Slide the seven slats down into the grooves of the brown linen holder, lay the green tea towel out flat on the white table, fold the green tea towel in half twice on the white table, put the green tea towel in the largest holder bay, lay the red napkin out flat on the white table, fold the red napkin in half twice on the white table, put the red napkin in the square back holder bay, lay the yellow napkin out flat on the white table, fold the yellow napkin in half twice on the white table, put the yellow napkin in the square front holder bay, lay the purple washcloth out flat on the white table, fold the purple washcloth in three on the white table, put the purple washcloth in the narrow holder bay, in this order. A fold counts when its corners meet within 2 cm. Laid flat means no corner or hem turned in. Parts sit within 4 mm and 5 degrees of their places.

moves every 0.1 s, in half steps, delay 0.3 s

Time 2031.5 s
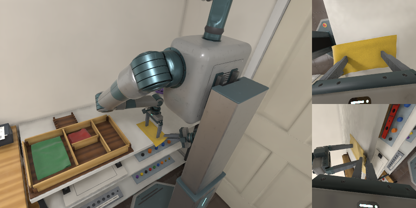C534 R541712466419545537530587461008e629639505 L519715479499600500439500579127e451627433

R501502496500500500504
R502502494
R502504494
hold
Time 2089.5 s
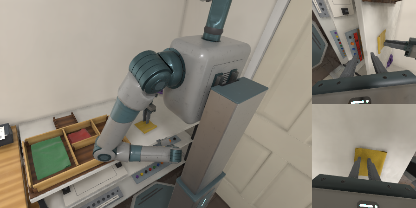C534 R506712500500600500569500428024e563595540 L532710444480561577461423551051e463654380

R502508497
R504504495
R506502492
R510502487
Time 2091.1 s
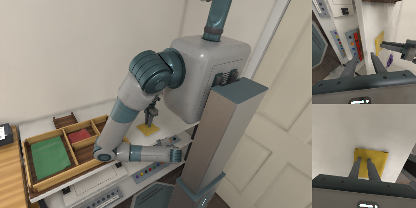C534 R510714494499600500568501426025e565599539 L532710444480561577461423551051e463654380

R506502495 L503500500
R509502492 L504500501502500501505
R514502485500502500500 L505502504
R517502481 L506504505503500502500
R521502476 L510504507
R522504474498502499500 L511504508503502502500
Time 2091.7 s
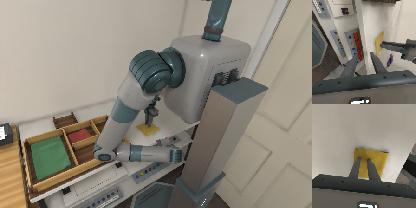C534 R511714494499600500568501426025e564599539 L532710444480561577461423551056e463653380

R522504474500504497500 L511506508503500502500
R522504474 L512506507503500502503
R523504473 L512506507503500502500
R525504471498502499500 L510506507503500502500
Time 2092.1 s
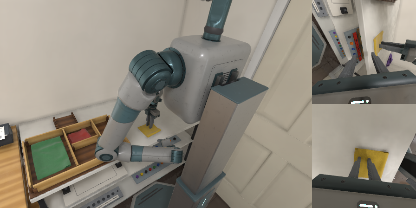C534 R513714491499600501567501426024e566600539 L533711445479559578462422549056e465654381

R526504472498504499500 L511506508503500502497
R526504472 L511506508503500502500
R525504474500504500497 L511506508505500504500
R525504474498504499490 L510506507
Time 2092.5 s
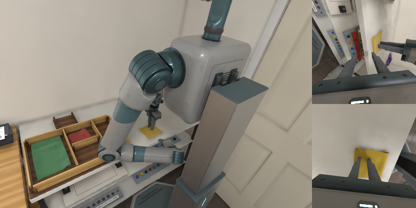C534 R516714487499600501566501425025e567602538 L535712447478558579463420548059e468655382

R525504474 L510506507503500502500e512502514
R525506474500504497509 L511506508503502502500
R525506474e502512494 L511504508503502502505
R523506473e502512494 L508506509503500502500
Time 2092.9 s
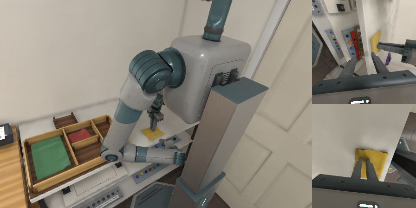C534 R519714484499600501564501423015e569604537 L536713448477556580464419546056e470656383

R523506473498502499500e502512494 L507504508
R525506471498502499500 L506502505502500501497
R525506471498504499500
R523506473
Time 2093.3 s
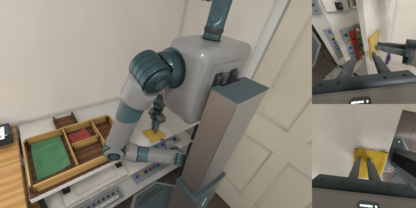C534 R523714480499600501563501422024e570606537 L538715450477554581466417545061e472656385

R520506477
R515506484
R511506488
hold
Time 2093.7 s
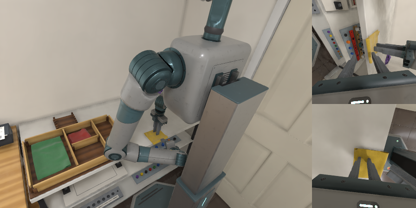C534 R526714476499600501561501421024e571608536 L539715451477553582466417544058e473657385

hold
hold
R505506496
hold
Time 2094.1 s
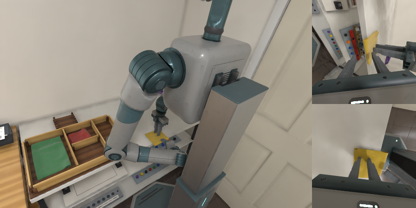C534 R528714474499600501561501421024e571609535 L539715451477553582466417544058e473657385

L500500500500500500503
L498500503
L493500510500500500495
L489500517
L486502522
L483502525502498501497
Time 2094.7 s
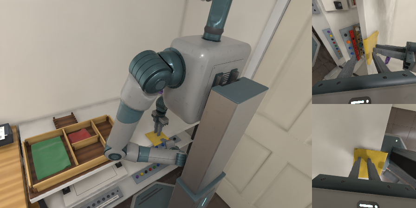C534 R528714474499600501561501421024e571609535 L538715451477553582466417544061e473657385

L482504527502498501495
L483502525
L486500522
L488500519e487494517
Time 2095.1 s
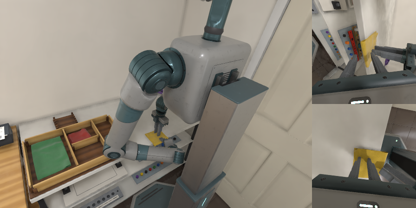C534 R528714474499600501561501421024e571609535 L536716455476553582466417544049e472656387

L489498517500500500494
L492498514
L496496509500500500495
L498496503
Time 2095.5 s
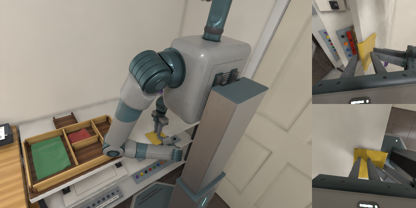C534 R528714474499600501561501421024e571609535 L533716459476552582466417543043e470655388

L500494500500500500495
L501492498
L502490497500500500495
hold
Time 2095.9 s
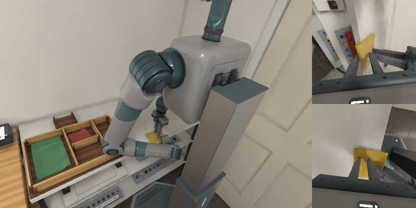C534 R528714474499600501561501421024e571609535 L532716461476552582466417544033e469655390

L502492497500500500496
L502492497
hold
hold
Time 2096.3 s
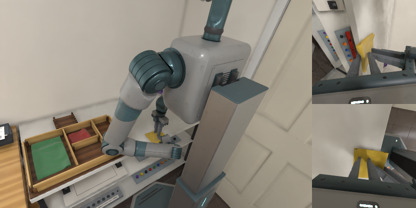C534 R528714474499600501561501421024e571609535 L532714460476553582466417544028e469655390

hold
hold
L500498497500500500503
hold
L501498498500500500495
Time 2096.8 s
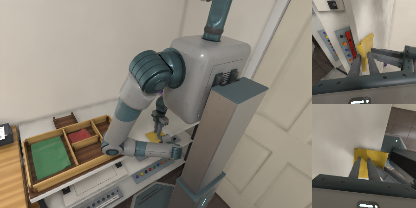C534 R528714474499600501561501421024e571609535 L533714460476553582466417544024e469655390

L501498498
hold
hold
hold
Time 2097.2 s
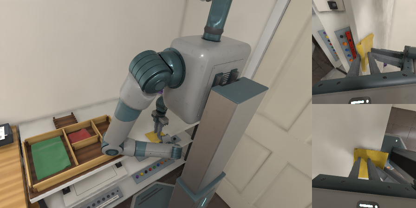C534 R528714474499600501561501421024e571609535 L533713460476553581466417544022e469655390

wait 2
L501500498501500498495
L502500497
L502500497500502500497
L505500496
L505500496500502500496
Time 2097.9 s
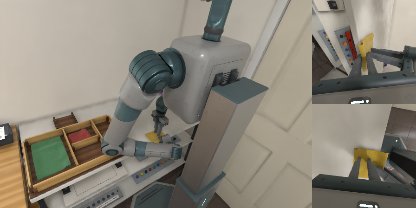C534 R528714474499600501561501421024e571609535 L533713460476553582466417544018e469655390

hold
L504500495500500500496
hold
L504500495500500500496
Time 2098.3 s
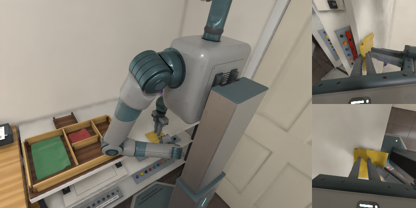C534 R528714474499600501561501421024e571609535 L533714460477553582466417544013e469655389

L504500495
L504500495500500500497
L502500497
hold
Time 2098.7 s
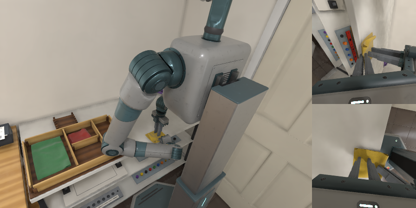C534 R528714474499600500561501421024e571609535 L533714459477553582466417544006e469655389

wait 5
R504504498
R504502498
R504496501
R504490501498502499500
R502484501
R502480501
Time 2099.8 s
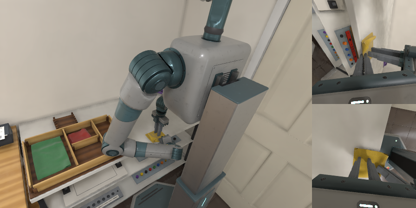C534 R528714474499600500561501421024e571609535 L534714459476552582466417543003e469655389

R502478504
R504478511499502502500
R510478523495502506500
R515478534493500510500
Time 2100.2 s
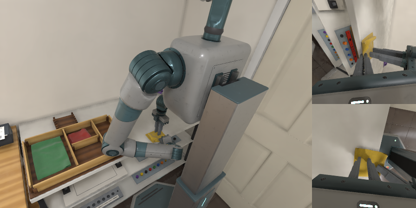C534 R529712474500600500561500421024e572608536 L534714459477552582466417544003e469655389

R519478545490500513500
R518478552489500514500e579452535
R520476556489500514500e585448534
R520476556489500517500e585448530
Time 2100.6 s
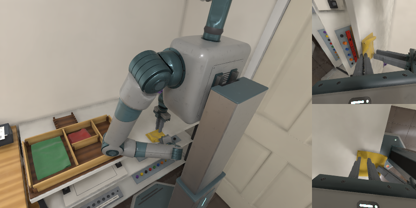C534 R530708478496600497560500420024e577605540 L534714459477552582466417544003e469655389

R520476556489500517500e586450526 L500500497498500499500
R520476553488500516505e587452521 L500496497497500498500
R522476554487500517500e589452515 L498490499494500495500
R524480551485500519500 L497484498490500493500
